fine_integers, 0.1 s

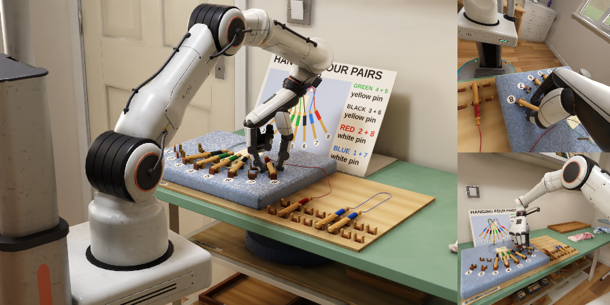R 583 168 72, -5 -21 -98, -82 57 -8, 10, tips 21 44 177, 22 89 178, 9 62 100, -14 57 92, -31 56 80. Camera -602 -1124 713, 60 73 -33, 78 -63 0
58297,16807,7193,13728,-26554,2433,1018,2144,4405,17678,2195,8885,17825,913,6221,10023,-1375,5693,9156,-3089,5619,7997

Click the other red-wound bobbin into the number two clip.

58299,16811,7192,13726,-26555,2433,1059,2158,4351,17679,2184,8886,17821,917,6222,10390,-1376,5708,9391,-2988,5624,8240
